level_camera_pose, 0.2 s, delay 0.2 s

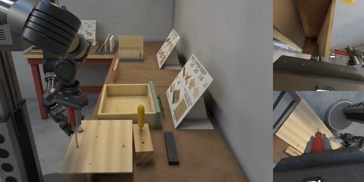R -230 461 724, 0 100 -1, -89 0 46, 27. L -245 581 827, 67 0 -74, 0 -100 0, 5. Base. Camera 1469, 0 42 91, 100 0 0
R442615431500600499411500546027 L439645457567500426500400500005 B500500500

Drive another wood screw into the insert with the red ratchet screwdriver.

R443617431500600501452499588000 L439646457567500426500400500000
